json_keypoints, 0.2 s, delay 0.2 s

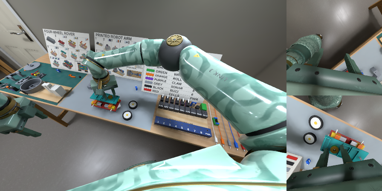R 494 83 115, 0 0 -100, -13 99 0, 36. L 383 366 144, 0 0 -100, 100 4 0, 69. Base. Camera 134 -18 534, 60 -15 -78, -24 -97 0
{"right": {"points": [494.1, 83.1, 234.9, 498.1, 55.4, 114.8, 490.5, 111.1, 114.9]}, "left": {"points": [382.5, 365.9, 264.4, 427.1, 367.5, 144.4, 338.3, 364.2, 144.3]}, "base": [0.0, 0.0, 0.000]}

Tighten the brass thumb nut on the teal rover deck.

{"right": {"points": [494.4, 82.7, 235.6, 501.9, 66.4, 115.6, 487.3, 99.6, 115.7]}, "left": {"points": [382.5, 366.0, 264.4, 427.1, 367.5, 144.5, 338.3, 364.3, 144.3]}, "base": [0.0, -0.1, 0.000]}
